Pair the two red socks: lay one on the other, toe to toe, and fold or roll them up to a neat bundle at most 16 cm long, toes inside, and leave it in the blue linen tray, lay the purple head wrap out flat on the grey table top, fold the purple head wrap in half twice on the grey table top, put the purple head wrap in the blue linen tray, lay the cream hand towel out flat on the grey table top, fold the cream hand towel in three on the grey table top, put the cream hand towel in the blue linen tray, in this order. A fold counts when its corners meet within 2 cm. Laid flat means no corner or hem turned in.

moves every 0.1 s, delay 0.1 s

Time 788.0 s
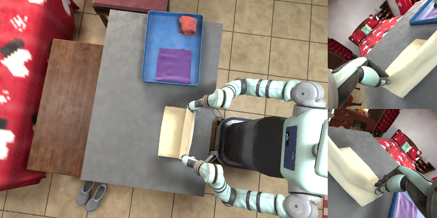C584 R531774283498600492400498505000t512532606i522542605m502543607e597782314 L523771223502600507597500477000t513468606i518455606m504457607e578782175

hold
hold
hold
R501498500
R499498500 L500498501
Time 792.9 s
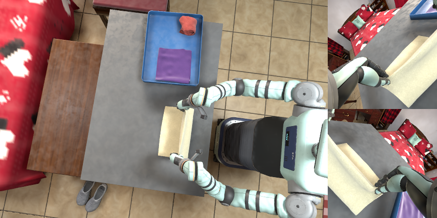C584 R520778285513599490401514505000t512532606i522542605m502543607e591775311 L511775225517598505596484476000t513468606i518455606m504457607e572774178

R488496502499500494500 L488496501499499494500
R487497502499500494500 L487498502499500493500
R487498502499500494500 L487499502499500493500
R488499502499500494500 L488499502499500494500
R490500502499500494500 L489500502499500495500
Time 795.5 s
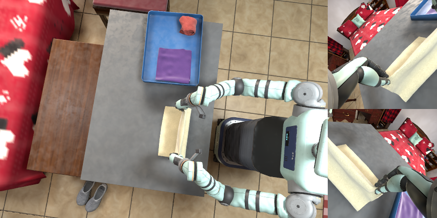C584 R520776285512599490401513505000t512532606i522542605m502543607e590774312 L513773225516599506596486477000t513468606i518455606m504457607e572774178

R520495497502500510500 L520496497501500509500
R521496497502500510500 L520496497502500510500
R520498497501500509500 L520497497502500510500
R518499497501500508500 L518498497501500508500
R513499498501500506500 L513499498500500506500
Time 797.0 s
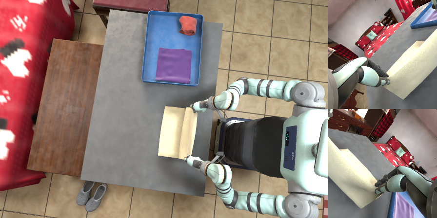C584 R534774283486599494401486505000t512532606i522542605m502543607e602787315 L527771223490599509597512477000t513468606i518455606m504457607e581786171

R501498500
hold
hold
hold
hold
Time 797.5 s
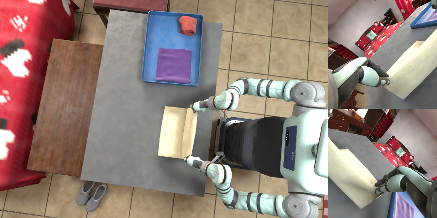C584 R534774283486599494401486505000t512532606i522542605m502543607e602787315 L527771223490599509597512477000t513468606i518455606m504457607e581786171

hold
hold
hold
hold
hold
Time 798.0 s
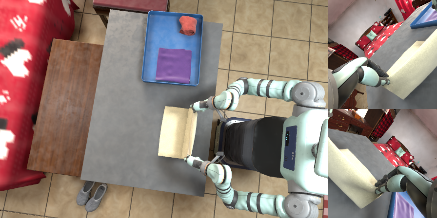C584 R534774283486599494401486505000t512532606i522542605m502543607e602787315 L527771223490599509597512477000t513468606i518455606m504457607e581786171

hold
R501495500 L501495500500500501500
R501491500500500501500 L501491500
R501488500 L498487500500500502500
R500487500500499501500 L495487500
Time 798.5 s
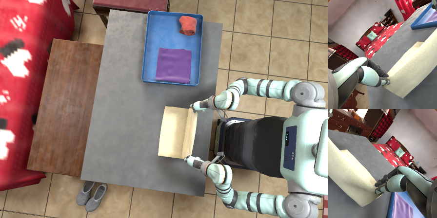C584 R534772283485599494401486505000t512532606i522542605m502543607e601786315 L526769223489599509596513477000t513468606i518455606m504457607e581785172

R494491500499499500500 L491492501500500500500
R489497502499500499500 L487497502500500498500
R487499502500500498500 L485499502500500497500
R486500502500500497500 L485500502500500497500
R487501502499500496500 L486501501500500497500
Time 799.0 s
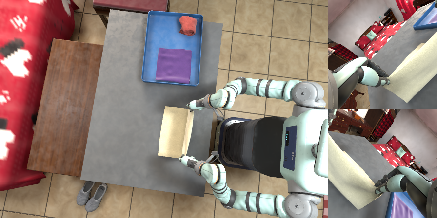C584 R528770284488599493401488504000t512532606i522542605m502543607e598782315 L519767224492599509597510477000t513468606i518455606m504457607e577781173

R489502502499500496500 L487501501499500496500
R490502501500500496500 L488502501499500496500
R492502501500500496500 L490502501500500496500
R495502500499500496500 L494502501500500497500
R497500500 L497500501500500498500
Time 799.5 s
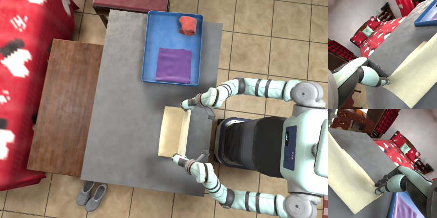C584 R522773284497600492400497504000t512532606i522542605m502543607e594778314 L512769224500600508597502477000t513468606i518455606m504457607e573776175

hold
R501498500
hold
hold
hold
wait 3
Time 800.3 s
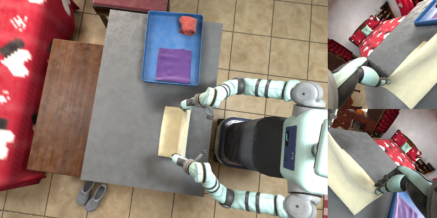C584 R522773284498600491400498505000t512532606i522542605m502543607e593778314 L511770225501600508597501477000t513468606i518455606m504457607e573775175

R502501500500500498500 L504502499499500498500
R503504500500501496500 L506506499499500496500
R501509500500501494500 L503510500499500494500
R498513500499500492500 L499513500499500492500
R494514500499500492500 L495514500499500492500
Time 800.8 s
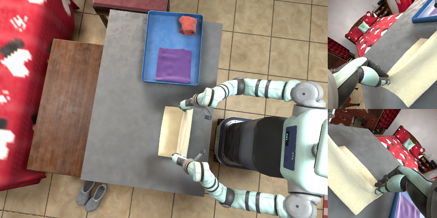C584 R522777284505599491400506505000t512532606i522542605m502543607e593778313 L512774225509599506597493477000t513468606i518455606m504457607e573776176

R490513501499500493500 L492514501499500493500
R489513501499500494500 L490513501499500494500
R489512501499500494500 L489512502499500494500
R489511501499500495500 L489512502499500494500
R489512502500500495500 L488512501499500495500
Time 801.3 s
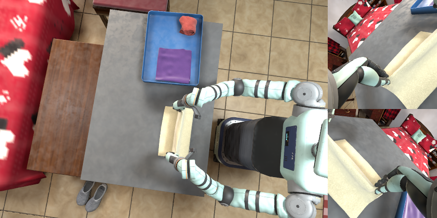C584 R516785285519598489402520505000t512532606i522542605m502543607e590774311 L507783225523597504595479477000t513468606i518455606m504457607e571773178

R488512502500500495500 L488512501500500496500
R488512502499500495500 L489511501500500495500
R489511501499500496500 L489512501499500495500
R488511501499500496500 L488512502499500496500
R487511501499500496500 L488511502499500496500
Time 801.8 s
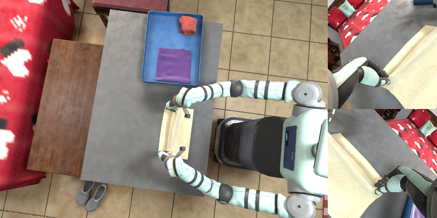C584 R509793286529595488405530504000t512532606i522542605m502543607e586769309 L500791226533594503592468477000t513468606i518455606m504457607e568768182

R488511501500500496500 L488511501500500496500
R489511501500500498500 L488511501500500498500
R489511501500500499500 L489511502500500499500
R489510502 L489510502
R490509502500501500500 L490508501500499500500
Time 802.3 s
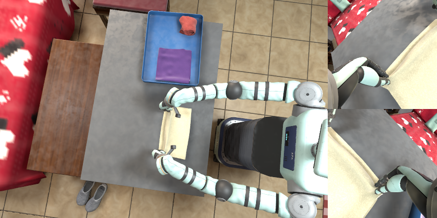C584 R502800286536593487407536504000t512531606i522541605m502543607e581760304 L492798227539592503590462477000t513468606i518455606m504458607e564758188

R494506501 L494505501
R497503500 L497503500
R500500500
hold
hold
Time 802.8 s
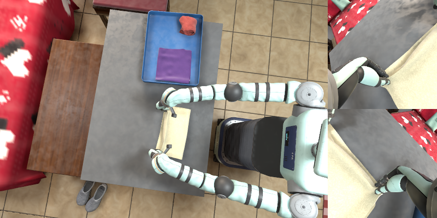C584 R499804287536593487407536505000t512531606i522541605m502543607e578753301 L489801228539592503590462478000t513468606i518456606m504458607e563750193

hold
hold
hold
R504498500
hold
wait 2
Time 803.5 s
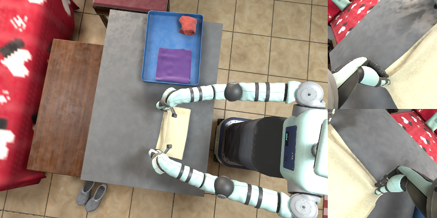C584 R499803287535593487407536505000t512531606i522541605m502543607e578754301 L489801228539592503590462478000t513468606i518456606m504458607e563750193

R501497499500499502500t502520494i495492496m502494496 L502497500500501502500t501484495i499508497m500506497
R499496499500499504500t501507498i496502500m501503498 L500496501500501504500t500496497i500498499m499496498
R498495500500500506500t501491499i497513500m501513499 L498496501500500506500t499509499i500486501m499487500
R497496501501500508500t502484499i499513500m501514499 L497496501501500508500t499514499i500485500m500484499
R497498501501500508500t502484497i499519499m501514498 L497497501501500508500t500516499i500485499m500484499
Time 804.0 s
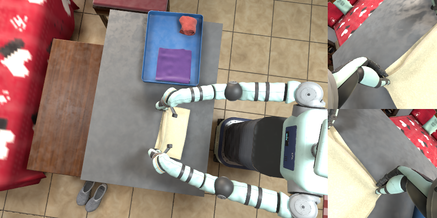C584 R497803287530594487405531504003t511532606i518546606m503548606e579756302 L487800228534594502592467477003t513469605i518452606m503453606e563752192

R498498500501500508500t501490498i499511499m500508499 L498498500501500508500t500509500i500493499m500491499
R499499500501500508500t500497499i500505499 L498498500502500509500i500498499m500497499
R500499500501500508500 L498499500502500508500
R500498500501500508500 L499499500501500507500t500499500
R501499500501500507500 L499499500501500507500
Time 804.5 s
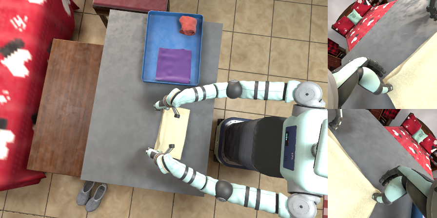C584 R494803287515598490401516505031t513518604i518561605m503561605e583763306 L484800229519598505596483477031t513483605i518439605m503439605e565760187

R501499500501500505500 L500499501501500506500
R501498500500500503500 L500499500
L501498500501500501500
R502499500500500501500
hold
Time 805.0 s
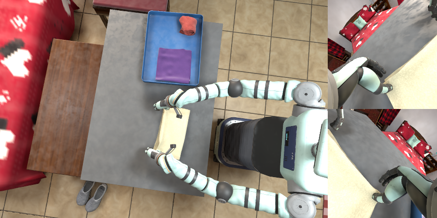C584 R493803287507599490400508505031t513518604i518561605m503561605e585767308 L483800229511599506597491477030t513482605i518439605m503439605e566763185

hold
hold
hold
R500498500
hold
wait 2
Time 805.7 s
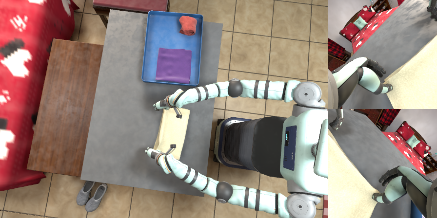C584 R493803288507599491400507505031t513518604i518561605m503561605e585767308 L483800229511599506597491477030t513482605i518439605m503439605e566764185

R501490500 L502490499
R502482500 L502482497500501501500
R506479500501499502500 L505479492500504504500
R509479501501498504500 L509479486500507507500
R511484503501497505500 L511483483501509509500
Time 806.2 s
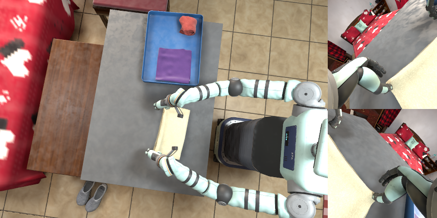C584 R494796288504600491400505504031t513518604i518561605m503561605e585767309 L484793227507600505596495473030t513482605i518439605m503439605e566764182

R512490504501497506500 L513489481502511510500
R512494503501497506500 L513493481503512510500
R512495503502497506500 L512494483503513510500
R512495503502498506500 L512496484503513510500
R512494503501498505500 L512497484504513510500
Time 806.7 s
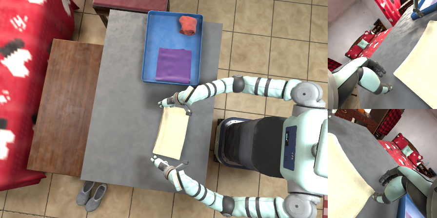C584 R499792290493600494400493498031t513518604i518561605m503561605e591773315 L489788218488599510587515453030t513482605i518439605m503439605e573774166

R511494502501498505500 L511499485505513509500
R510494502501498505500 L510501486506513508500
R510494502501498504500 L510503487506513508500
R510494502501498504500 L510505488506513508500
R510494502501499504500 L509507488506514507500
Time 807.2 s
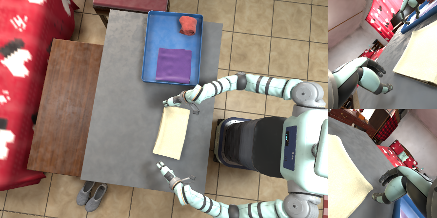C584 R504789291484599496402483494031t513518604i518561605m503561605e596778320 L495789211476594524568534435030t513482605i518439605m503439605e582781154

R510495501501499503500 L508508489506514506500
R508496501501499502500 L507509491506513506500
R507496501501499502500 L507510492506512505500
R505497501501499502500 L505508494505509503500
R504498501 L503505497503506502500
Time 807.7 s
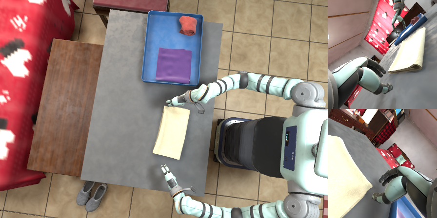C584 R508787292478598497403478492031t513518604i518561605m503561605e600781322 L499794206473587541547549426030t513482605i518439605m503439605e588785149

L502501499
hold
R501498500
hold
L502498501t500497500i500502500m500502500
L503495504499496500500t500495500i500504500m500504500
L505492506499492499500t500495500i500504500m500504500
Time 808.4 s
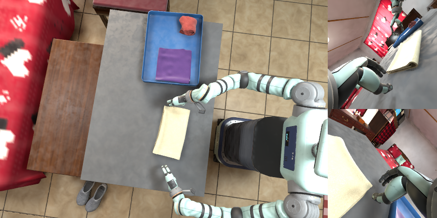C584 R508787292478597498403478492031t513518604i518561605m503561605e601782323 L499795205474586543543550425029t513481605i518440605m503440605e588786150

L508491508498488499500t500495500i500504500m500504500
L510490511498485499500t500495500i500504500m500504500
L511490513498484498500i500504500m500504500
L511493513499484498500t500498499i500501500m501500500
L512495513499484499500t500494498i500504499m500502499
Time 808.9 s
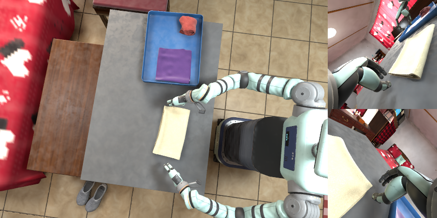C584 R508787292478597498403478492031t513518604i518561605m503561605e601782323 L503791210467589533561546436016t513474605i518446605m503446605e592789149

L512497513498484499500t500499500i500501500m500500501
L512498514498484498500t500496499i500503499m500502500
L513500515499484498500t501493498i500504499m500503499
L514502515499483498500t500502501i500500501m500501500
L514504514499483498500t500501500i500499500
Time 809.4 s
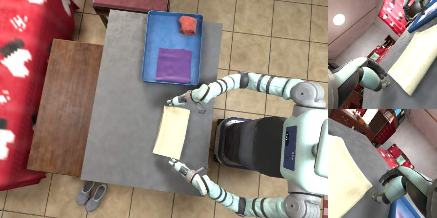C584 R508787292478597498403478492031t513518604i518561605m503561605e601782323 L509791217462590520580543457008t513469603i518450604m504448605e598797161

L512507512499486499500t499506502i500498501e511509525
L510512510499489499500e507505512
L505515506499494499500
L500516502t500501500
L499513500
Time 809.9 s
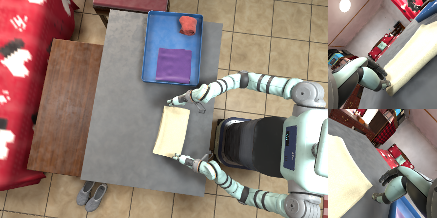C584 R508787292478597498403478492031t513518604i518561605m503561605e600782323 L514796222461591510588540477012t513473605i518448605m503448605e603802171

L499508499
L500503499
hold
hold
Lt500504500i500497500m500498500
L500498500499500498500t500511500i500492500m500492500
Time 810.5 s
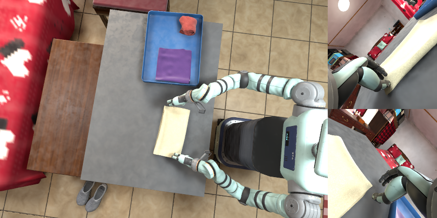C584 R508787292478597498403478492031t513518604i518561605m503561605e601782323 L513801222461592510588540476012t513473604i518448605m503448605e604802170

L499498500499500495500t500518500i500486500m500487500
L497499501498500492500t500525499i500483500m500485500
L494498501497499490500t500529497i500482500m500483500
L492499502497499489500t500532496i500482500m500481500
L491499502497500489500t501532493i500484500m500480500
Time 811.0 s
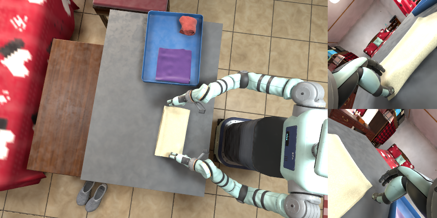C584 R508787292478597498403478492031t513518604i518561605m503561605e601782323 L511801223471596506593529476049t513493604i518430606m503431605e599800175

L488500503497500490500t501526491i500489499m500485499
L484500504498500491500t500518491i500492498m500491499
L486498503499500494500t500509494
L490498503499500497500t499493504i500496499
L495499501t499486507
